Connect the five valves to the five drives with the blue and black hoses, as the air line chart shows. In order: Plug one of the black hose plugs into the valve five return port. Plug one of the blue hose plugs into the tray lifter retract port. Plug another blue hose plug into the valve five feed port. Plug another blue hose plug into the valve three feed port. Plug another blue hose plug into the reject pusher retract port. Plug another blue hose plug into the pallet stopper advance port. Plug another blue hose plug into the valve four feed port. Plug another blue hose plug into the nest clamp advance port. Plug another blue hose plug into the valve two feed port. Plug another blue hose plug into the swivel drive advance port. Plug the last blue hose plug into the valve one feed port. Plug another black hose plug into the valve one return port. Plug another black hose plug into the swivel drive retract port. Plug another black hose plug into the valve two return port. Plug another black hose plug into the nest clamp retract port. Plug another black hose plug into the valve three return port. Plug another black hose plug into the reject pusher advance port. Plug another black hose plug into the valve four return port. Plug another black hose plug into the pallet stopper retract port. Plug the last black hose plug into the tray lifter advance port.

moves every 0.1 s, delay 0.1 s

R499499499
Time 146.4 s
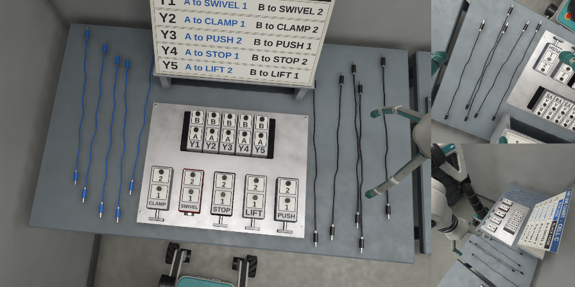C576 R590686289500600500401500516175t500404700i583548700m417548700e625632206

R497502498499502499500t500501501i498499501m502499501
R496507496498504498500t500511503i486492504m514492504
R493515493495508496500t500502500i498499500m502499500
R490522491493511494500t500504498i498499498m502499498
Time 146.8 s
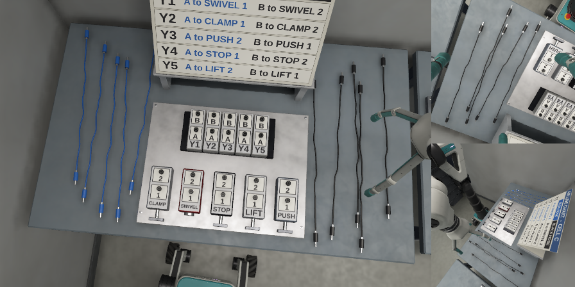C576 R589688288501600498402501519162t500411702i575543702m425543702e624632207

R488528490492513493500t500507498i497498497m503498497
R487532489491515492500t500510499i492496499m508496499
R488533488491515492500t500512500i490495500m510495500
R488532488491515492500t500512500i490494500m510494500
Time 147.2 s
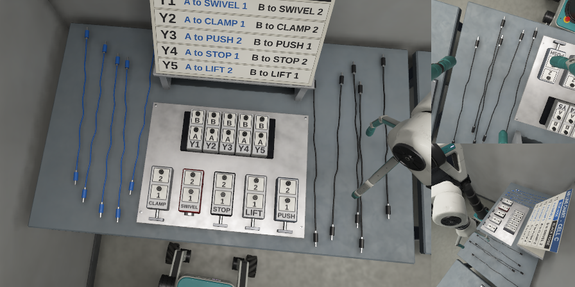C576 R586697284508599488407512534149t500419699i570541700m430541700e622635211

R488532487491515493500t500512500i490494500m510494500e492507515
R487531488491515493500t500512500i490494500m510494500e491501517
R487531488491516493500t500512500i490494500m510494500
R486531489491515492500t500512500i490494500m510494500e489502520
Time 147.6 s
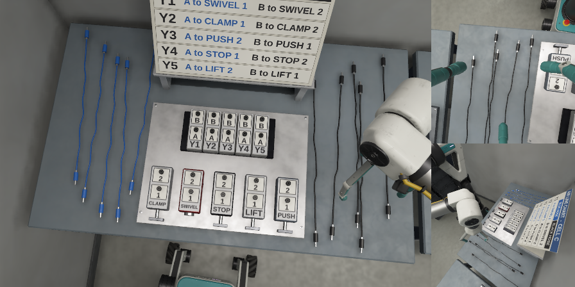C576 R583709280513596475415524548117t500436699i557533700m443533700e619637217

R488529490491515493500t500512500i490494500m510494500
R489527490492513493500t500512500i490494500m510494500e489502517
R491522491493511495500t500512500i490494500m510494500
R493517493495508496500t500505500i491495500m509495500
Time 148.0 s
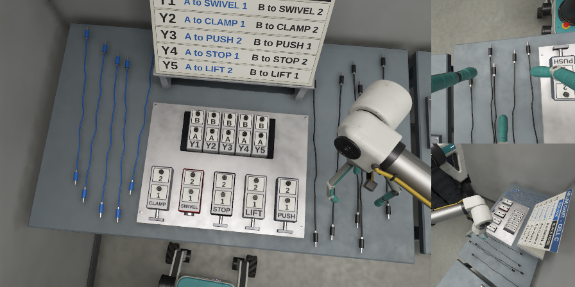C576 R580719275516591463427536558086t500452699i544525699m456525699e615639224

R495511495497505497500t500504500i496498500m504498500
R497505497t500505499i495497499m505497499
Rt500512498i488493498m512493498
Rt500500501i499499500m501499500
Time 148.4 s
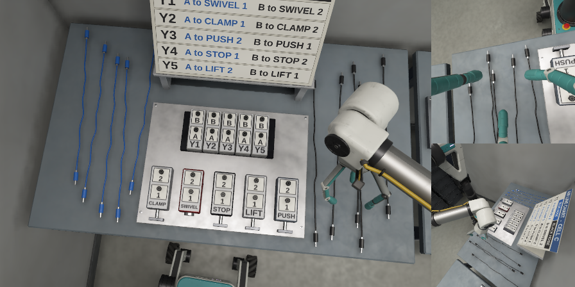C576 R579723274517589458432541561067t500460699i535520699m465520699e613640227

Rt500496501i503502501m497502501
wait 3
R498498499
R497497498
hold
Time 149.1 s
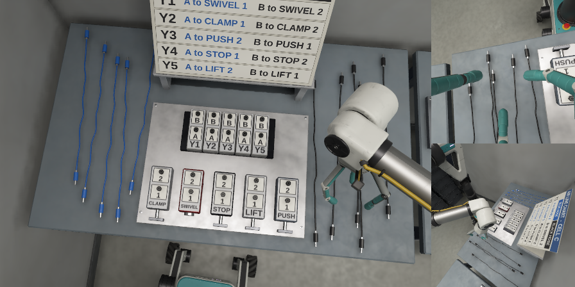C576 R578723274517589458432541561069t500459699i535520699m465520699e613640227

hold
hold
hold
R498502498499503499500t500501500
R497506497497506498500t500503500i498499500m502499500e496498506
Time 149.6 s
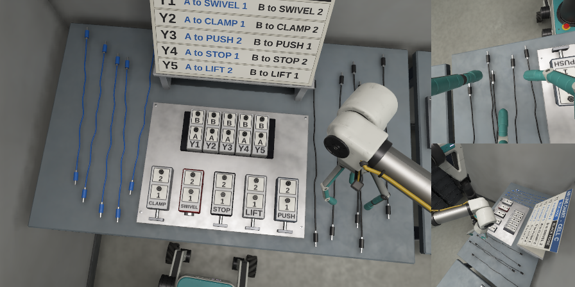C576 R578722274517589459432541561069t500459699i535520699m465520699e613640227

R495512495494509496500t500506499i493496499m507496499e491496512
R494516494493512494500t500502500i498499500m502499500e488495517
R493519493492513493500t500504500i496497500m504497500
R493520493492514493500t500511498i487492497m513492497
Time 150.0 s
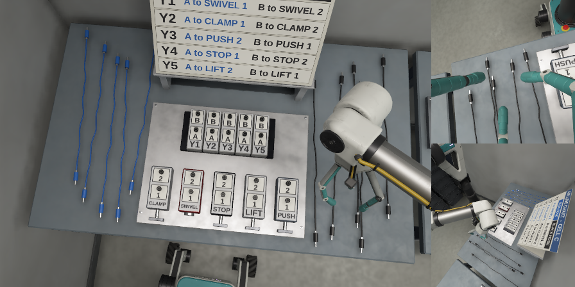C576 R577725272516586452439547564059t500464699i531518699m469518699e611639230

R493518493492514493500t500501500i498499500m502499500
R493519493491514493500t500507499i491495498m509495498e484508517
R493520493491514493500t500498502i504503502m496503502
R492520493492514493500t500500501i502501501m498501501
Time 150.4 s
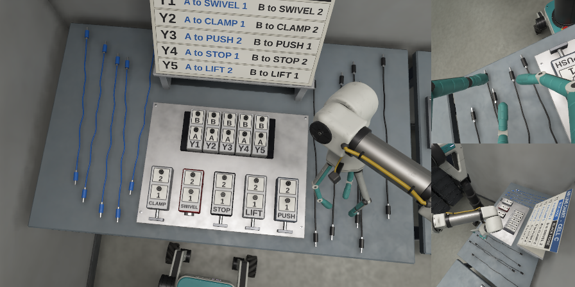C576 R575732269514580441455558568045t500469698i524514698m476514698e606641236

R492521492492515493500t500498501
R493521492492515493500t500503500i499499500m501499500
R494521493491514493500t500506499i493496499m507496499
R494521493491514493500t500502500i499500500m501500500
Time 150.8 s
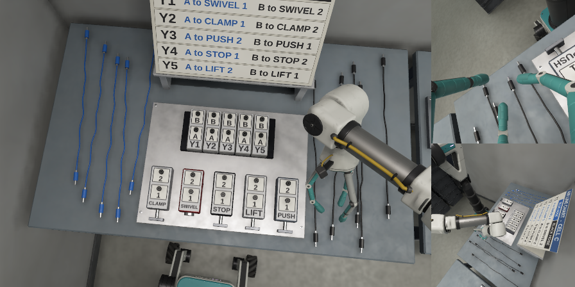C576 R572739266509572431472568568046t500470700i526515699m474515699e600646241

R494521493492514493500t500503500i497498500m503498500
R494521493492514493500t500511498i488493497m512493497e482518510
R495519493493513493500t500501500i499499500m501499500
R495517494493512494500t500507498i492496498m508496498
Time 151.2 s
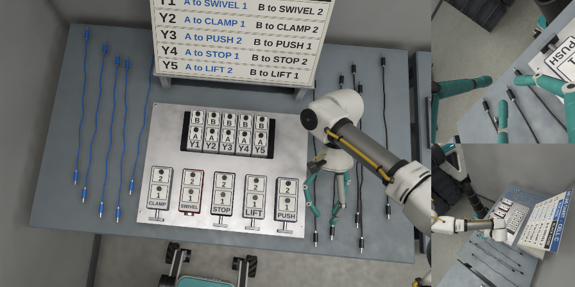C576 R570746263503564423489577563030t500478699i518511698m482511698e595653244

R495514494495509495500t500496501i505503502m495503502
R496510495496507496500
hold
R498501498
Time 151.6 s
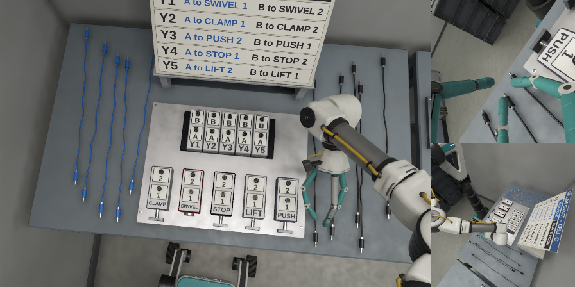C576 R569751261497558419501581558030t500478699i518511699m482511699e590657246

hold
hold
R499502496t500502500i497498500m503498500
R498506492t500507498i491495497m509495497
R498512486t500500501i499500500m501500500
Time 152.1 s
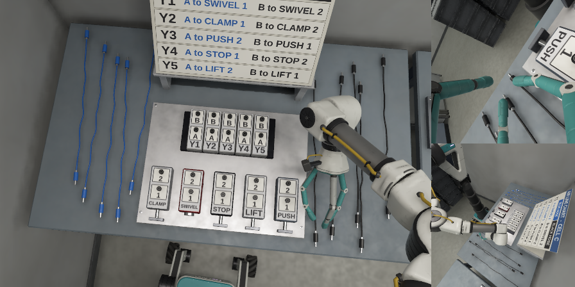C576 R568752261496557418503582557032t500477699i519511699m481511699e590658246

R497517482t500507499i492495498m508495498
R497520480t500499501i502501502m498501502
R496521480t500503500i497498500m503498500
R497520482t500498501i504502502m496502502
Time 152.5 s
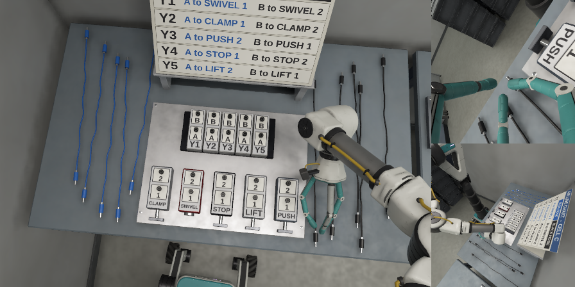C576 R568758256496557418503582557017t500483698i512507698m488507698e592661244

R497518485
R498514489
R499511492i501501500
R498508493
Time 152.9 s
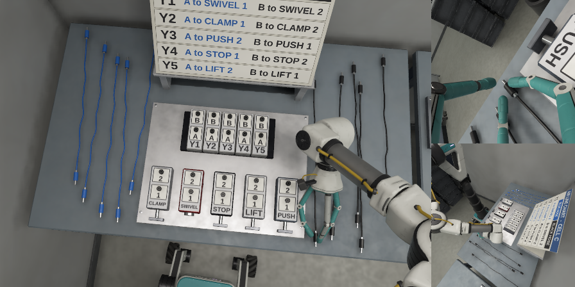C576 R568764251496558419503582558022t500481699i514506699m484509700e593664242

Ri503502500
Ri504503500
hold
R497500499i505504501
hold
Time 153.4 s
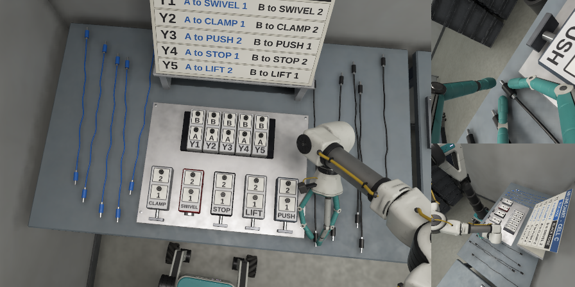C576 R568766250495558419503582558022t500481699i513507698m484509700e593665241

R497500499501499499500t500501500i503503501m501500500
R497499498503499499500
R497499498505499499500i501501501m502499499e508492497
R497499497506499499500t500506498i493497498m509495497
R497499498506499499500t500513496i485492495m517490494
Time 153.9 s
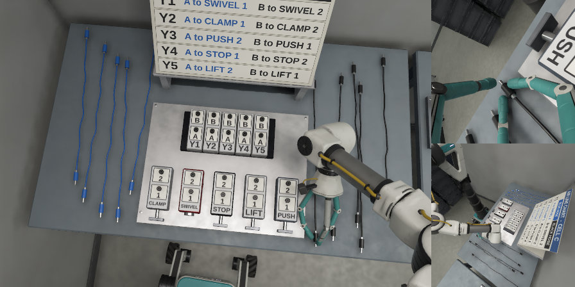C576 R568766250495560420504580560020t500482699i513506699m485509700e595664240

Rt500517494i481489492m521488491
Rt500495502i505504502m496504502
Ri506508503m495508503
Rt500502500i489497497m511497497
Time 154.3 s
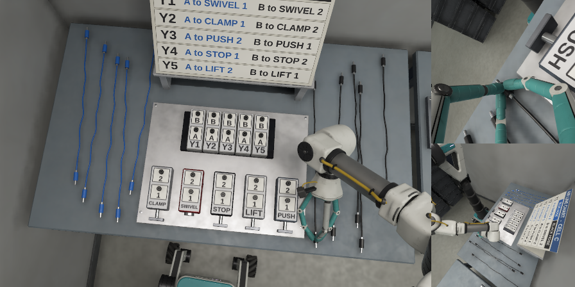C576 R567767250496564423504577564003t500494696i509502697m491502697e597662239

Rt500522492i472486487m529484486
Rt500530486i461479477m540477477
Rt500518492i466485482m534485482
Rt500508497i476490489m524490489
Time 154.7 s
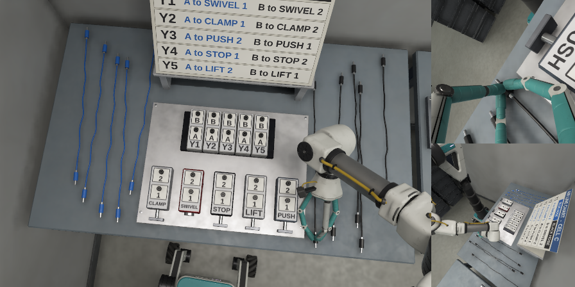C576 R567767250496564423504577564000t500498694i508501698m491501698e597662239

Rt500505499i478491490m522494491
Rt500500501i485495494m514499495
Rt500489505i500504501m500507502
Rt500494503i493500498m507503499
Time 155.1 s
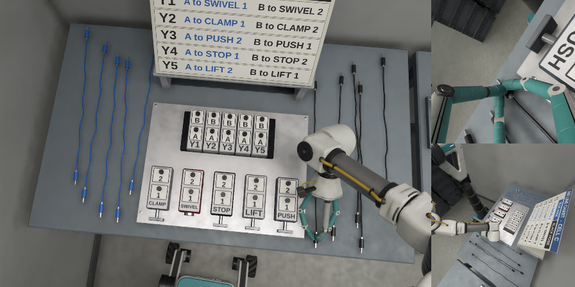C576 R567766250496564423504577564000t500500694i507500698m492497697e597661239

hold
Rt500493503i499502500m503505500
Rt500497502i494499499m508502499
Rt500498501i493499498m508501498
